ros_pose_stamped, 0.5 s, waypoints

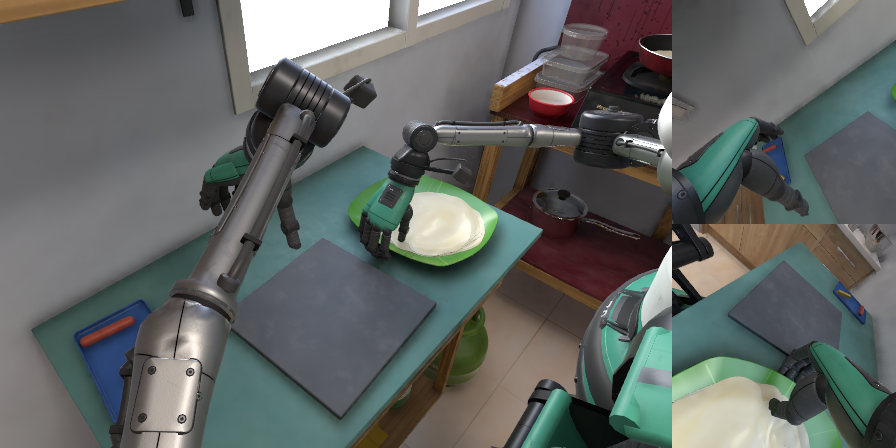R 488 -130 25, 0 -18 -98, 0 98 -18, 38, tips 15 19 124, 21 72 126, 4 72 125, -13 72 122, -27 74 109. L 508 158 258, 0 0 -100, -100 0 0, 96, tips 15 12 123, 21 -106 124, 4 -106 125, -13 -107 122, -28 -104 102. Base. Camera 150 411 611, 51 -57 -65, -74 -67 0
right_pose: {position: {x: 0.4880, y: -0.1300, z: 0.0252}, orientation: {x: -0.001, y: -0.996, z: 0.088, w: 0.001}}
right_gripper: {position: 0.0384}
right_thumb: {thumb_x: 0.0148, thumb_y: 0.0186, thumb_z: 0.1242}
right_index: {index_x: 0.0208, index_y: 0.0720, index_z: 0.1255}
right_middle: {middle_x: 0.0043, middle_y: 0.0721, middle_z: 0.1251}
right_ring: {ring_x: -0.0126, ring_y: 0.0723, ring_z: 0.1216}
right_little: {little_x: -0.0275, little_y: 0.0744, little_z: 0.1094}
left_pose: {position: {x: 0.5084, y: 0.1579, z: 0.2578}, orientation: {x: 0.707, y: -0.707, z: 0.000, w: 0.000}}
left_gripper: {position: 0.0960}
left_thumb: {thumb_x: 0.0151, thumb_y: 0.0120, thumb_z: 0.1231}
left_index: {index_x: 0.0211, index_y: -0.1057, index_z: 0.1242}
left_middle: {middle_x: 0.0040, middle_y: -0.1062, middle_z: 0.1253}
left_ring: {ring_x: -0.0125, ring_y: -0.1069, ring_z: 0.1215}
left_little: {little_x: -0.0281, little_y: -0.1044, little_z: 0.1022}
base: {forward: 0.0000, left: 0.0000, turn_left: 0.000}

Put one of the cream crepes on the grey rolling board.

right_pose: {position: {x: 0.4839, y: -0.1407, z: 0.0596}, orientation: {x: -0.001, y: -0.998, z: 0.067, w: 0.000}}
right_gripper: {position: 0.0367}
right_thumb: {thumb_x: 0.0150, thumb_y: 0.0210, thumb_z: 0.1251}
right_index: {index_x: 0.0208, index_y: 0.0726, index_z: 0.1253}
right_middle: {middle_x: 0.0033, middle_y: 0.0722, middle_z: 0.1251}
right_ring: {ring_x: -0.0126, ring_y: 0.0721, ring_z: 0.1216}
right_little: {little_x: -0.0275, little_y: 0.0740, little_z: 0.1094}
left_pose: {position: {x: 0.5084, y: 0.1581, z: 0.2578}, orientation: {x: 0.707, y: -0.707, z: 0.000, w: 0.000}}
base: {forward: 0.0001, left: 0.0000, turn_left: 0.000}
